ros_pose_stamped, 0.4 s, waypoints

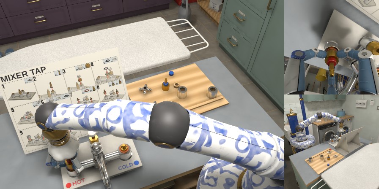R 367 519 64, 0 0 -100, -7 -100 0, 28, tips 0 -22 131, 19 11 132, -18 11 132. Base. Camera -121 432 853, 64 -22 -73, -35 -94 -3
pose: {position: {x: 0.3672, y: 0.5187, z: 0.0640}, orientation: {x: 0.999, y: -0.034, z: -0.001, w: 0.002}}
gripper: {position: 0.0276}
thumb: {thumb_x: 0.0000, thumb_y: -0.0219, thumb_z: 0.1312}
index: {index_x: 0.0194, index_y: 0.0108, index_z: 0.1318}
middle: {middle_x: -0.0185, middle_y: 0.0107, middle_z: 0.1318}
base: {forward: 0.0000, left: 0.0000, turn_left: 0.000}

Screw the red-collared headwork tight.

pose: {position: {x: 0.3674, y: 0.5187, z: 0.0646}, orientation: {x: 1.000, y: -0.025, z: -0.001, w: 0.002}}
gripper: {position: 0.0133}
thumb: {thumb_x: 0.0000, thumb_y: -0.0209, thumb_z: 0.1303}
index: {index_x: 0.0155, index_y: 0.0093, index_z: 0.1303}
middle: {middle_x: -0.0154, middle_y: 0.0086, middle_z: 0.1304}
base: {forward: 0.0000, left: -0.0001, turn_left: 0.000}
